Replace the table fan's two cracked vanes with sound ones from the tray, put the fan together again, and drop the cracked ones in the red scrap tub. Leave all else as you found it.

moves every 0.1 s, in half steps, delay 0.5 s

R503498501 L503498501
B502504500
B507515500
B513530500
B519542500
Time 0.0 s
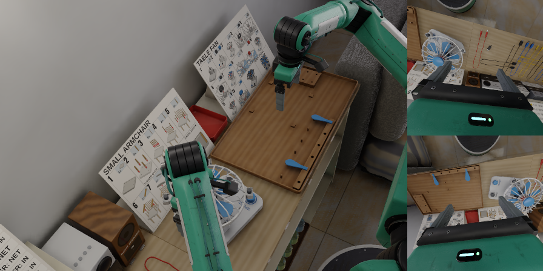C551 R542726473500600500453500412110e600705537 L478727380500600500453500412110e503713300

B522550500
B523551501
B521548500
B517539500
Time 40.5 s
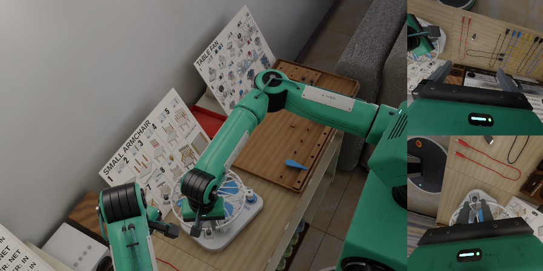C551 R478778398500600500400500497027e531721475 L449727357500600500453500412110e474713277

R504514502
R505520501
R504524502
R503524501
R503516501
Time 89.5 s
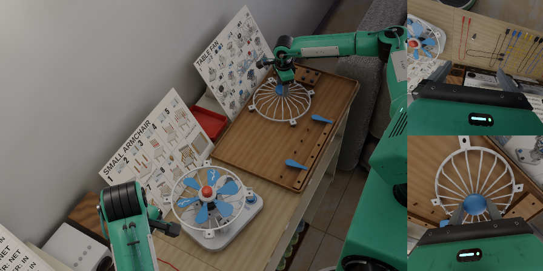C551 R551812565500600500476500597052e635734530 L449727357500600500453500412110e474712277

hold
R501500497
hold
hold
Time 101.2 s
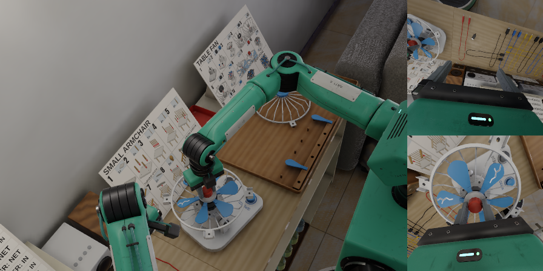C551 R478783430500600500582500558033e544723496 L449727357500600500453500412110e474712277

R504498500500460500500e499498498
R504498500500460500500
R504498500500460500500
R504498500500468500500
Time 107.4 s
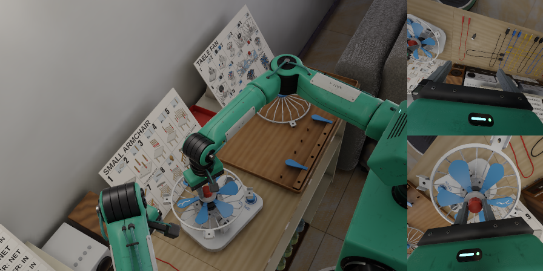C551 R478783430500600500417500444033e544726496 L449727357500600500453500412110e474712277

R503492501500462500500
R503492501500462500500
R503492501500462500500
R503492501500462500500
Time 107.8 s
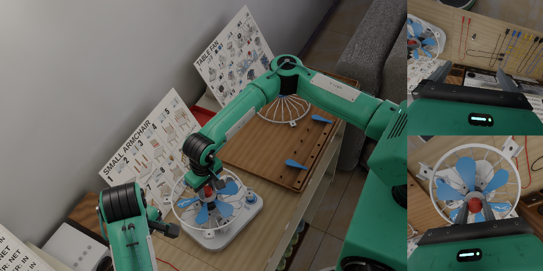C551 R478783430500600500433500426033e544727496 L449727357500600500453500412110e474712277

R503490501500462500500
R503490501500462500500
R503490501500462500500
R503490501500460500500
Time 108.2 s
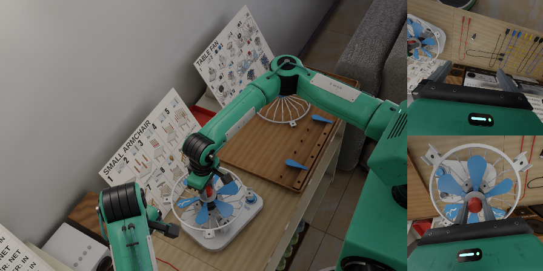C551 R478783430500600500457500410033e544727496 L449727357500600500453500412110e474712277

R503490501500460500500
R503490501500462500500
R503490501500462500500
R503490501500462500500
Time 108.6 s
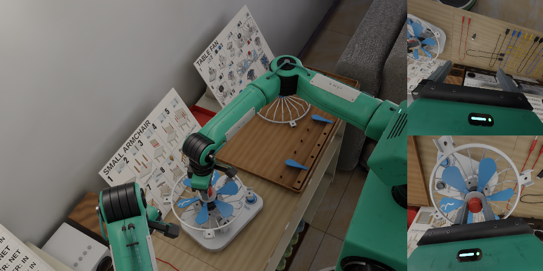C551 R478783430500600500484500401033e544727496 L449728357500600500453500412110e474712277

R503490501500462500500
R503490501500462500500
R503490501498464501500
R503490501498470501500
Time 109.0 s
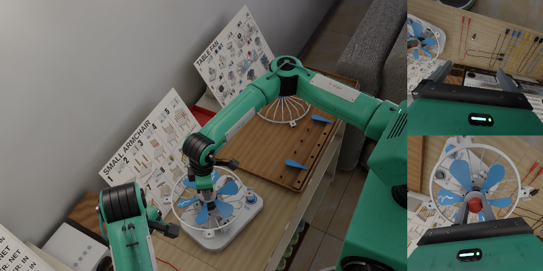C551 R478783430500600500513500401033e544728496 L449727357500600500453500412110e474712277

R503490501500478500500
R503490501500488500500
hold
hold
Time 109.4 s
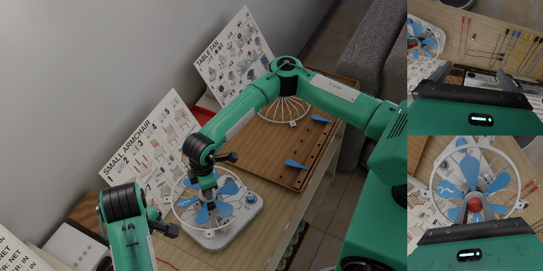C551 R478783430500600500540500408033e544728496 L449727357500600500453500412110e474712277

R503492501
R503494501498500501514
R503496501500500500511
R504498500500500500500
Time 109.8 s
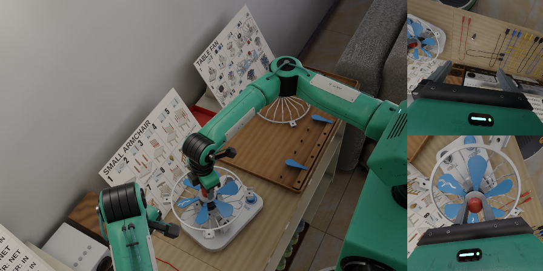C551 R478783430500600500552500415033e544728496 L449727357500600500453500412110e474712277

hold
hold
hold
R503498501500502500500
R503498501500512500500
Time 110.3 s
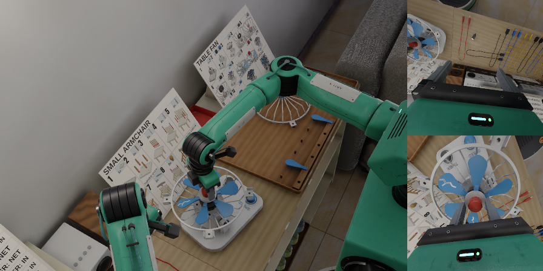C551 R478782430500600500552500415044e544728496 L449727357500600500453500412110e474712277

R503498501500528500500
R503498501500548500500
R504498502500566500500e499492498
R503498501500584500500
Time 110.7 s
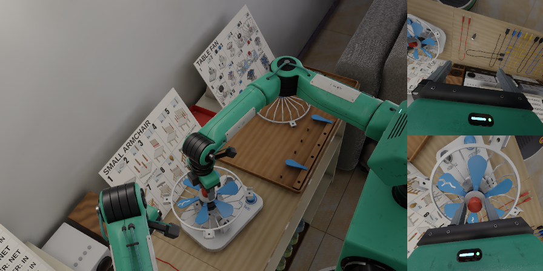C551 R478782430500600500552500415044e544728496 L449728357500600500453500412110e474712277

R503498501500598500500
R503498501500602500500
R503498501500604500500
R503498501500606500500
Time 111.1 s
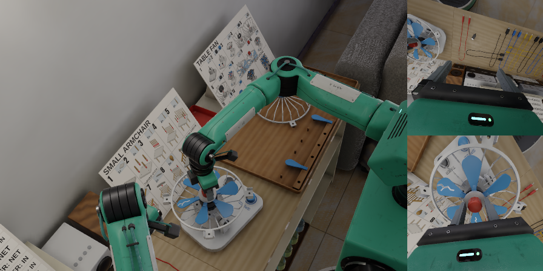C551 R478783430500600500528500404044e544727496 L449727357500600500453500412110e474712277

R503498501501604502500
R503498501501604502500
R503498501500604500500
R504498500498604501500
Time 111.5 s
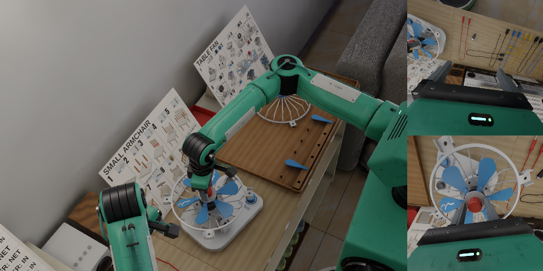C551 R478783430500600500459500409044e544726496 L449727357500600500453500412110e474712277

R504498500500604500500
R504498502500604500500
R503498501500606500500
R503498501501606502500
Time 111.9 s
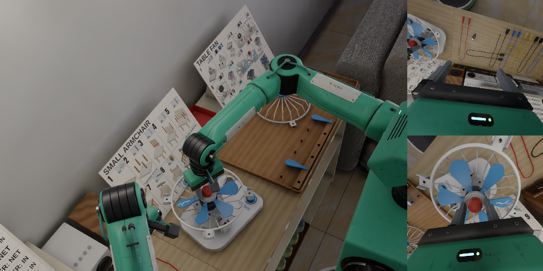C551 R478783430500600500407500463044e544726496 L449727357500600500453500412110e474712277

R503498501501604502500
R503498501500604500500e499492498
R503498501500604500500
R503498501500602500500
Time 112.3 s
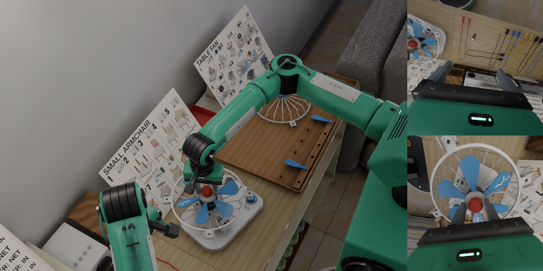C551 R478783430500600500407500538044e544726496 L449727357500600500453500412110e474712277

R503498501500602500500
R503498501500604500500
R503498501500606500500
R503498501501604502500
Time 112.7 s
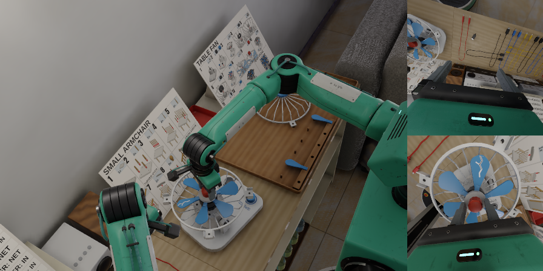C551 R478782430500600500460500592044e544724496 L449727357500600500453500412110e474712277

R503498501501604502500
R503498501500604500500
R503498501500604500500
R503498501500604500500e498490497
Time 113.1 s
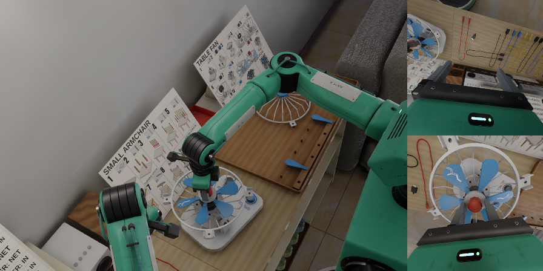C551 R478783430501600500534500594044e544723496 L449727357500600500453500412110e474712277

R504498500500602500500
R503496501500592500500
R503498501500578500500
R503498501500558500500
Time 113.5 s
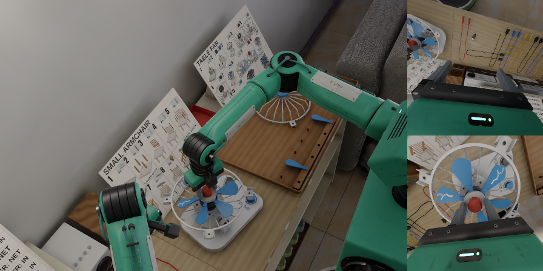C551 R478783430500600500590500544044e544723496 L449727357500600500453500412110e474712277

R503498501500540500500
R503498501500520500500
hold
hold
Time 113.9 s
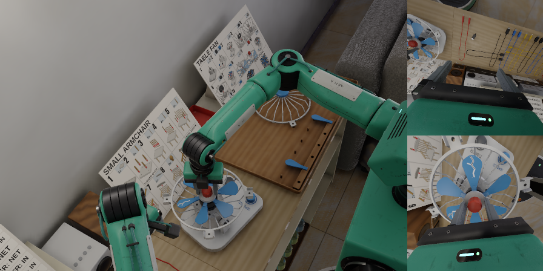C551 R478782430500600500597500476044e544721495 L449727357500600500453500412110e474712277

R503498501500500500460
R503498501500500500460
R504498500500500500466
hold
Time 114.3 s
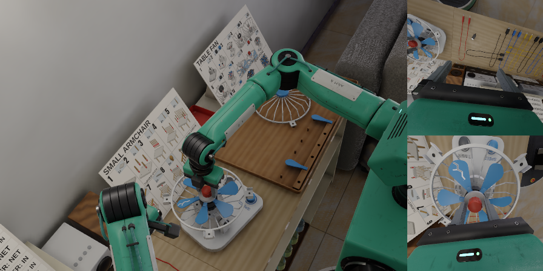C551 R478782430501600500588500452044e544720495 L449727357500600500453500412110e474712277

hold
hold
hold
hold
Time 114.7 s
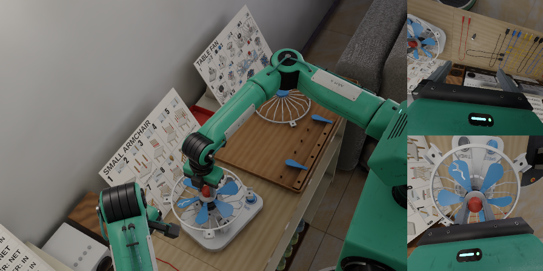C551 R478782430501600500588499452033e544720495 L449727357500600500453500412110e474712277

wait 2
R504498500500492500500
R504496500500482500500
R504494500500472500500
R504494500500466500500
R504494500498460501500
R504494500498452501500
R504494500500434500500
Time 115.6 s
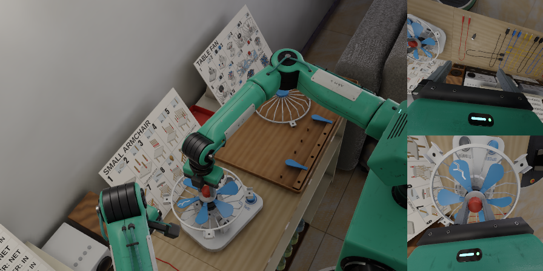C551 R478782430501600500591499458033e544720495 L449727357500600500453500412110e474712277

R504494500500416500500
R504494500500408500500
R504494500500404500500
R504494500500404500500
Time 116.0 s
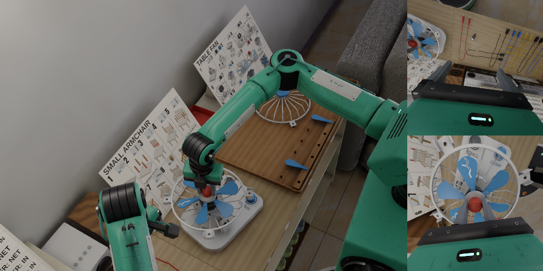C551 R478782430501600500599500485033e544721495 L449727357500600500453500412110e474712277

R504494500500404500500
R504494500500404500500
R504494500500404500500
R504494500500404500500
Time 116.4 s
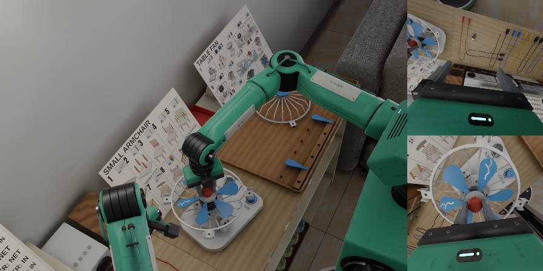C551 R478782430500600500588499547033e544722495 L449727357500600500453500412110e474712277

R504494500500404500500
R504494500500404500500
R504494500500404500500
R503494501500406500500e499498498
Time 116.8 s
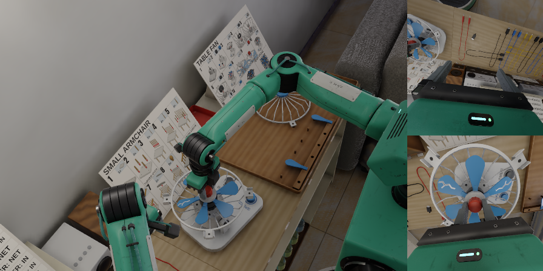C551 R478782430500600501537499593033e544724496 L449727357500600500453500412110e474712277

R503494501500404500500
R503494501500404500500
R503494501500406500500
R504494500500406500500
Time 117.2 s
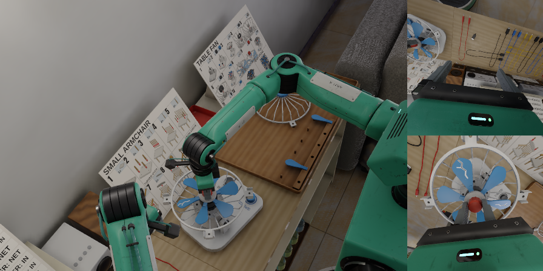C551 R478782430500600500469499595033e544725496 L449727357500600500453500412110e474712277

R504494500500406500500
R504494500500406500500
R504494500500404500500
R504494500500404500500
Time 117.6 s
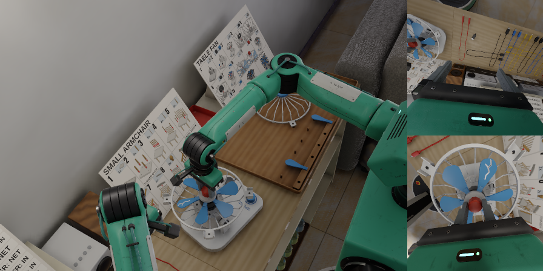C551 R478782430499600500415499553033e544725496 L449727357500600500453500412110e474712277

R504494500500406500500
R504494500500406500500
R504494500500406500500
R503494501500406500500
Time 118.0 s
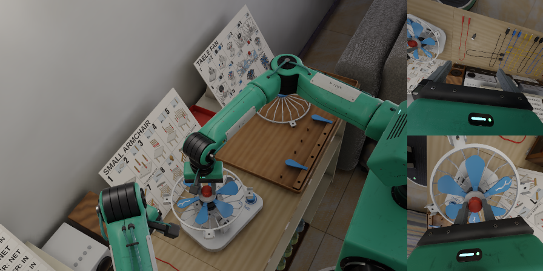C551 R478782430500600500401499486033e544726496 L449727357500600500453500412110e474712277

R503494501500404500500e499496498
R503494501500404500500
R503494501500406500500
R503494501500406500500
